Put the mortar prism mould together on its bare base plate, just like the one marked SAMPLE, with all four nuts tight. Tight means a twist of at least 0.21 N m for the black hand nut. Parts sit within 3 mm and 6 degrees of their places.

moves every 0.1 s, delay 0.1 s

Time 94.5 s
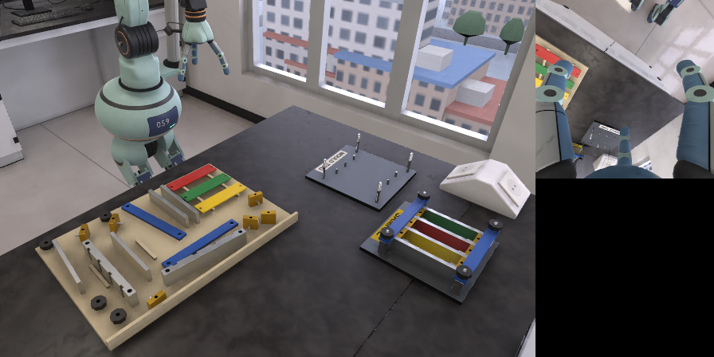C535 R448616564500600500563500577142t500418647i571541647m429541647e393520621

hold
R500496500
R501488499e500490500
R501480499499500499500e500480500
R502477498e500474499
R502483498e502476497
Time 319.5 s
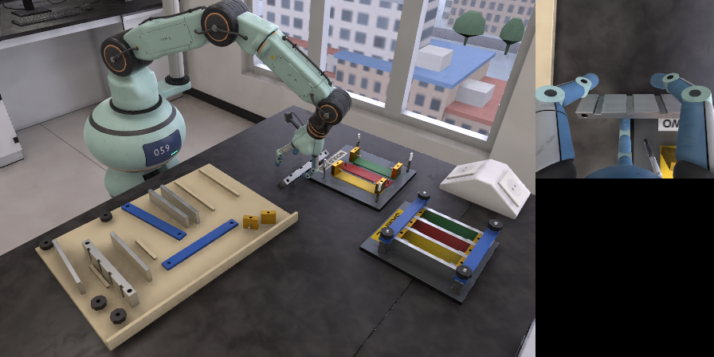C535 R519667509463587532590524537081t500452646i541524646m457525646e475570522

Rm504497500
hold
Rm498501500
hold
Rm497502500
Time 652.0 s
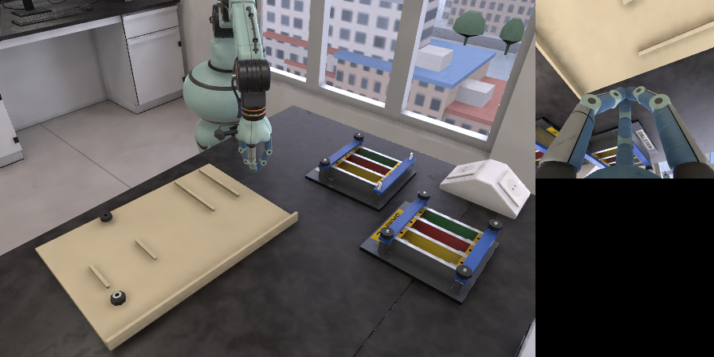C535 R493651481499600501514499599000t500495647i506504647m494504647e482567564

B499540501
B499540501
B499539501
B499539501
B499538501
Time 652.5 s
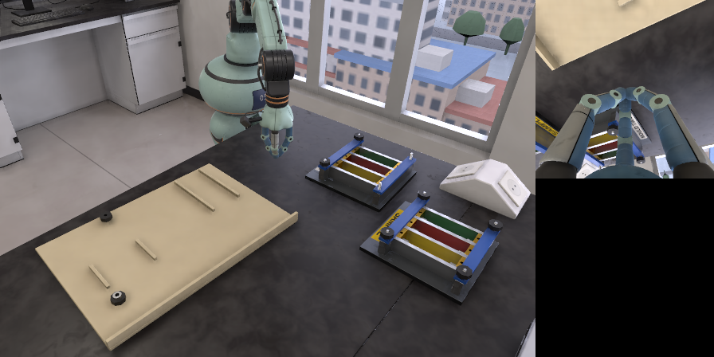C535 R507651498499600501513499599000t500495647i506504647m494504647e496567581

B499538500
B499537500
B499536501
B499535501
B499535501
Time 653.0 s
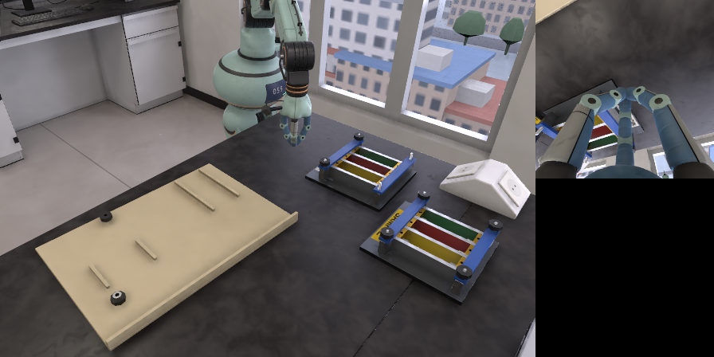C535 R521650514499600501513499599000t500495647i506504647m494504647e510567597

B499534501
B499533501
B499532500
B499531500
B499530501
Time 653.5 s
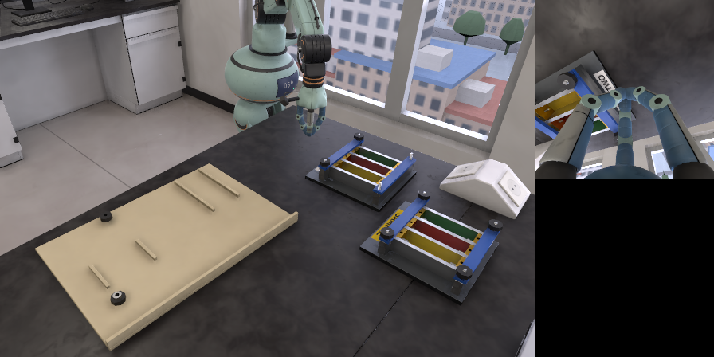C535 R533651529499600501513499599000t500495647i506504647m494504647e522567611

B500529501
B500528500
B499527500
B499526501
B499525501
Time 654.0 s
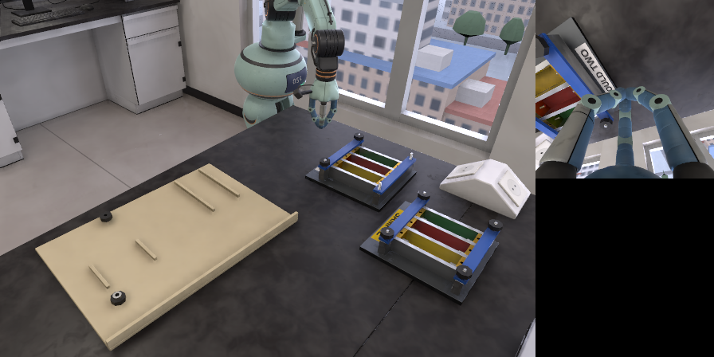C535 R544651541499600501513499599000t500495647i506504647m494504647e532567624

B499523500
B500521500
B500520501
B500520501
B499518500
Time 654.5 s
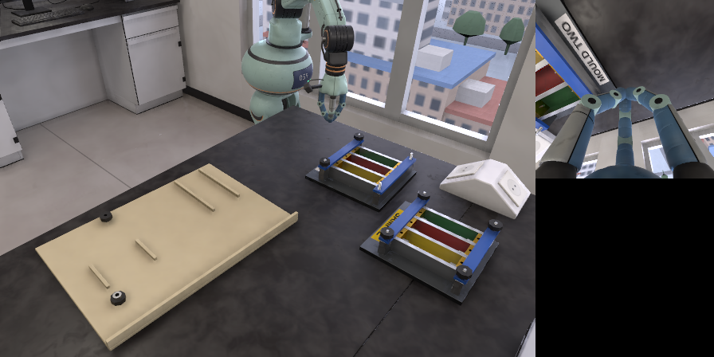C535 R552651551499600501512499599000t500495647i506504647m494504647e540567633

B499517500
B499515500
B500514500
B500512500
B500511501
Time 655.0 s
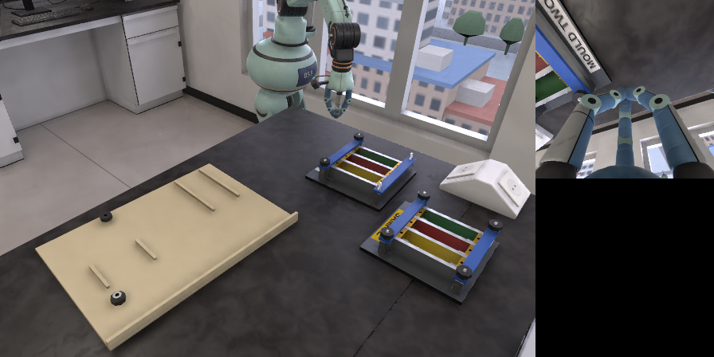C535 R557651558499600501512499599000t500495647i506504647m494504647e545567640

B500509501
B500507500
B500506500
B500505500
B500504500
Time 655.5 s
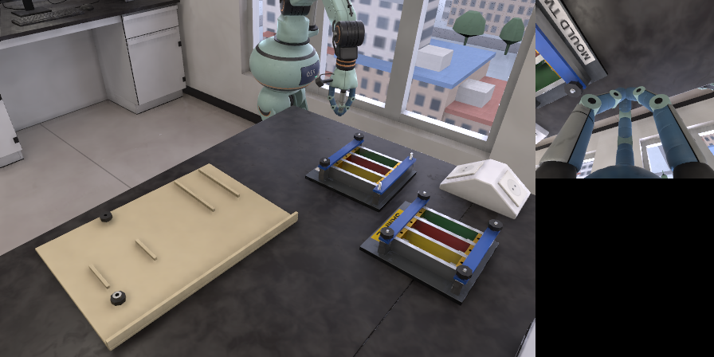C535 R561651561499600501512499599000t500495647i506504647m494504647e549567644

hold
B502500500
B511500500
B524500500
B536500500
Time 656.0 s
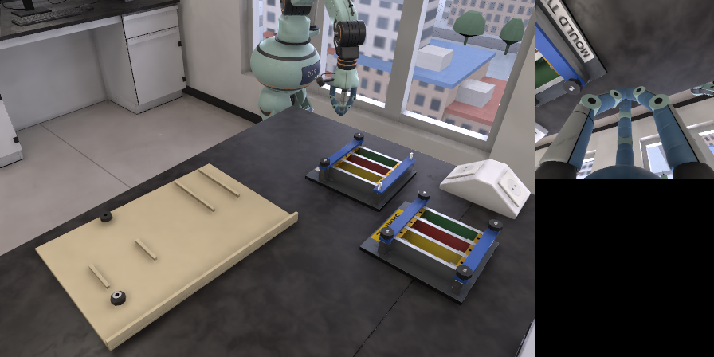C535 R562650561500600501512499599000t500495647i506504647m494504647e551567644

B546500500
B554500500
B560500500
B564500500
B565500501
